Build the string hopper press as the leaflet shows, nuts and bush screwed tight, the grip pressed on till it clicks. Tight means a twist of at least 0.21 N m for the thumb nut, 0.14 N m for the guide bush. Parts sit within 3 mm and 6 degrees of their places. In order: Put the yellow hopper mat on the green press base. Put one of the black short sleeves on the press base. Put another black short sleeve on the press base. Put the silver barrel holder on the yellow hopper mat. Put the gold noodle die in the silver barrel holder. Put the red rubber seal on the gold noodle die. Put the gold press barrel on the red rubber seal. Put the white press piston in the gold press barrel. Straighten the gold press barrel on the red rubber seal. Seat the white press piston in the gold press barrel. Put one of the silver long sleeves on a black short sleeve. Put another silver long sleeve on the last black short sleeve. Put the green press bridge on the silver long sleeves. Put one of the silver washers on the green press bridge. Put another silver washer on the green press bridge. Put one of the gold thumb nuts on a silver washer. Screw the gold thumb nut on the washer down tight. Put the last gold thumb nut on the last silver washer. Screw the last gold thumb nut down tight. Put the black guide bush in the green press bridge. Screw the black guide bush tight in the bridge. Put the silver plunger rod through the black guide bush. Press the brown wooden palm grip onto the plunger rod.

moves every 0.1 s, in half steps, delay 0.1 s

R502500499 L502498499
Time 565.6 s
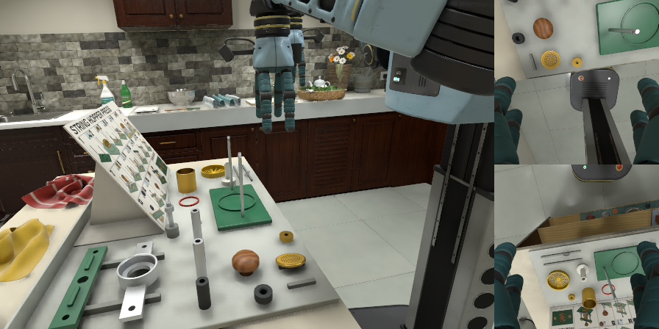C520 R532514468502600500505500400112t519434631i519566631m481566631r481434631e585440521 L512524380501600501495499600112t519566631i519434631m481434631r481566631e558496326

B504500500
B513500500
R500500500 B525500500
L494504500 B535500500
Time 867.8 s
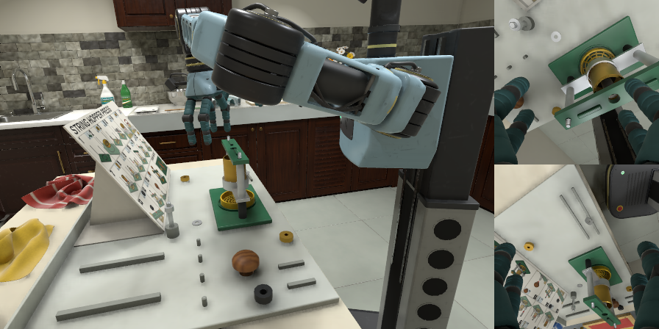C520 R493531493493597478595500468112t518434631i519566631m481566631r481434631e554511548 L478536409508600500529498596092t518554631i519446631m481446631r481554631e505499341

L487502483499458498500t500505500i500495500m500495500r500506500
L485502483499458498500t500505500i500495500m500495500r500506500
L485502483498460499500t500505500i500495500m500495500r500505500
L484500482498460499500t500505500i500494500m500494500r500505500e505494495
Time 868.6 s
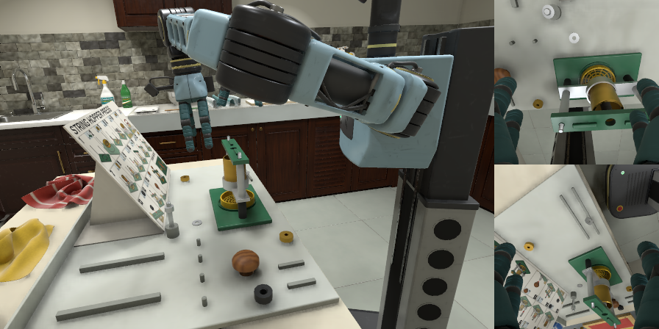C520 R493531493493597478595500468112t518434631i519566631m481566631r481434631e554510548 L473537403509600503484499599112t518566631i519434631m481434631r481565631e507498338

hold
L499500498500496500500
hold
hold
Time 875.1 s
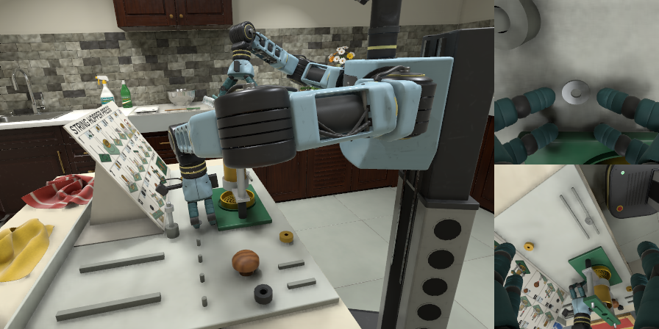C520 R493531493493597478595500468112t518434631i519566631m481566631r481434631e554511548 L471592402509600503478499598027t518521609i519478609m481477610r481521609e504519337

Lt500495500i500505500m500505500r500495500
Lt500495500i500505500m500505500r500495500
Lt500495500i500505500m500505500r500495500
Lt500495500i500505500m500505499r500495500
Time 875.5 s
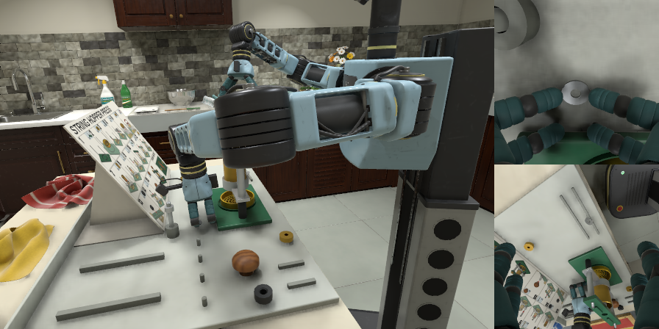C520 R493531493493597478595500468112t518434631i519566631m481566631r481434631e554511548 L471592402509600503478499598017t518516609i519483609m481483609r481516609e504519337

Lt500495500i500505500m500505499r500495500
Lt500495500i500505500m500505500r500495500
Lt500500499i500499500m500505500r500495500
Lt500500499i500500499m500505500r500495500
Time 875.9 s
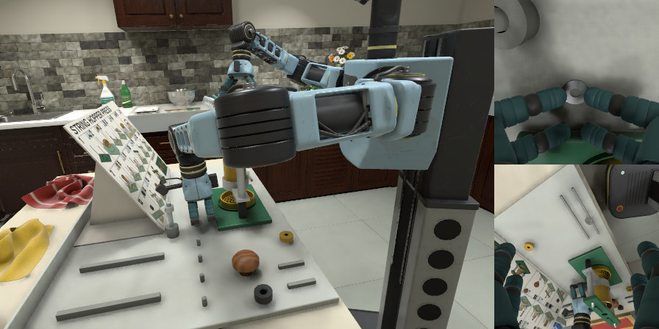C520 R493531493493597478595500468112t518434631i519566631m481566631r481434631e554511548 L471592402509600503478499598013t518513610i519484610m481488609r481511609e504519337

Lm500505500r500495500
Lm500505500r500495500
Lm500505500
Lt500498499i500502499m500501498r500499498
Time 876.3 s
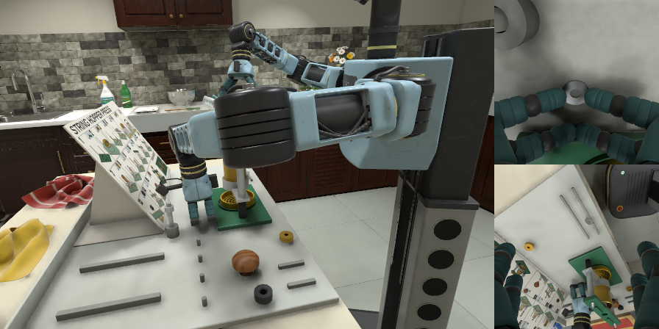C520 R493531493493597478595500468112t518434631i519566631m481566631r481434631e554511548 L471592402509600503478499598013t518514609i519484609m481493610r481506610e504519337

L502498499i500504498m500502497r500497497
L504496499
L504494499t500497499i500505498m500503498
L501490498t500497498
L501484498
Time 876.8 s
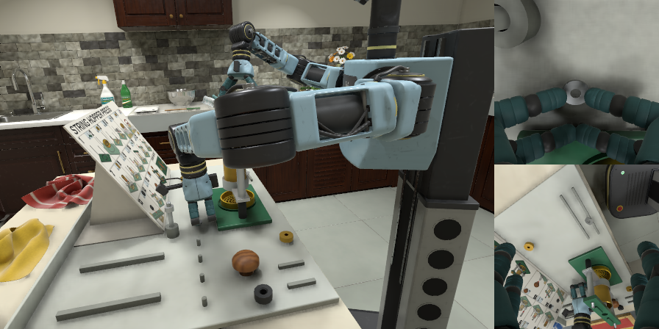C520 R493531493493597478595500468112t518434631i519566631m481566631r481434631e554511548 L471592402509600503478499598013t518514609i519484609m481493608r481506608e504519337

L502478499
L502476499
L502476499
L502476499
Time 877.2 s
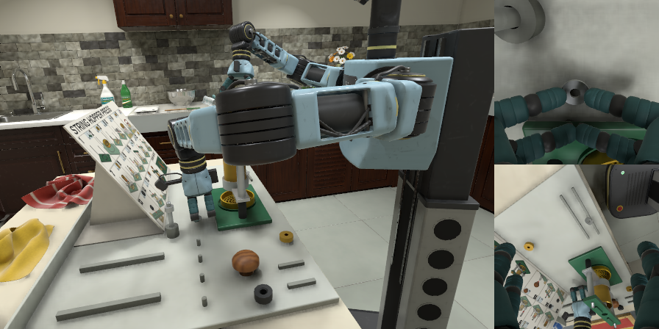C520 R493531493493597478595500468112t518434631i519566631m481566631r481434631e554511548 L471588402509600503478499598013t518513609i519484609m481493608r481506608e504518336

L502478499
hold
L502492499
hold
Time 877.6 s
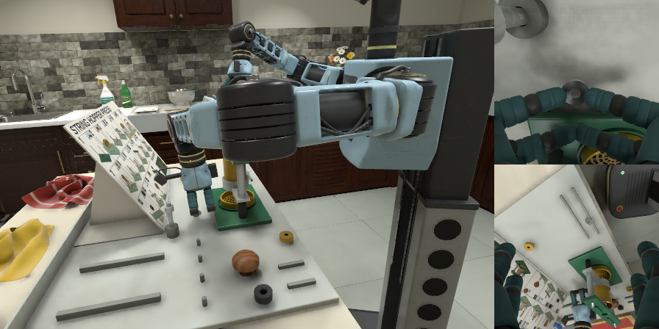C520 R493531493493597478595500468112t518434631i519566631m481566631r481434631e554511548 L471585402509600503478499598013t518513609i519484609m481493608r481506608e505516336

hold
hold
L502484499
L501464498
L502438499499500502500
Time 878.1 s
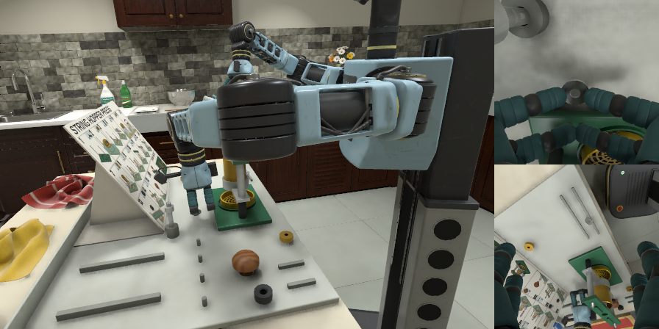C520 R493531493493597478595500468112t518434631i519566631m481566631r481434631e554511548 L471583402509600503478499598013t518513609i519484609m481493608r481506608e505516336

L502420499
L501408502499500502500
L501404502499500502500
L502402501
